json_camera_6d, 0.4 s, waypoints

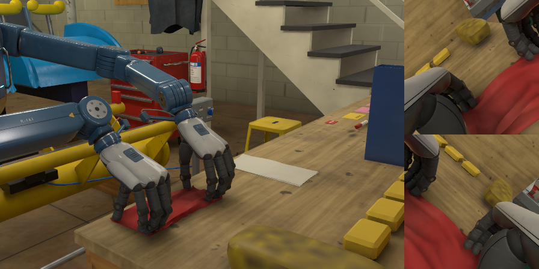R -121 201 982, 6 96 26, 88 7 -47, 86, tips 14 -25 171, 30 81 178, 6 82 177, -18 83 173, -40 86 155. L -3 152 1145, 2 97 26, -69 -18 70, 72, tips 21 -9 177, 30 -102 178, 6 -103 177, -17 -105 172, -39 -108 155. Camera 1345, -1 -96 -28
{"right": {"position": [-0.121, 0.201, 0.982], "rotation": [0.467, -0.256, 0.846, 0.882, 0.067, -0.467], "gripper": 0.086, "thumb": [0.014, -0.025, 0.171], "index": [0.030, 0.081, 0.178], "middle": [0.006, 0.082, 0.177], "ring": [-0.018, 0.083, 0.173], "little": [-0.040, 0.086, 0.155]}, "left": {"position": [-0.003, 0.152, 1.145], "rotation": [-0.724, 0.191, -0.663, -0.690, -0.177, 0.702], "gripper": 0.072, "thumb": [0.021, -0.009, 0.177], "index": [0.030, -0.102, 0.178], "middle": [0.006, -0.103, 0.177], "ring": [-0.017, -0.105, 0.172], "little": [-0.039, -0.108, 0.155]}}

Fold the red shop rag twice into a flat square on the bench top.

{"right": {"position": [-0.121, 0.205, 0.983], "rotation": [0.467, -0.255, 0.846, 0.882, 0.068, -0.466], "gripper": 0.086, "thumb": [0.014, -0.025, 0.171], "index": [0.030, 0.083, 0.178], "middle": [0.006, 0.083, 0.178], "ring": [-0.018, 0.083, 0.173], "little": [-0.040, 0.086, 0.155]}, "left": {"position": [-0.003, 0.157, 1.148], "rotation": [-0.724, 0.191, -0.663, -0.690, -0.181, 0.701], "gripper": 0.078, "thumb": [0.019, -0.002, 0.177], "index": [0.030, -0.104, 0.178], "middle": [0.005, -0.104, 0.178], "ring": [-0.017, -0.105, 0.172], "little": [-0.039, -0.108, 0.155]}}
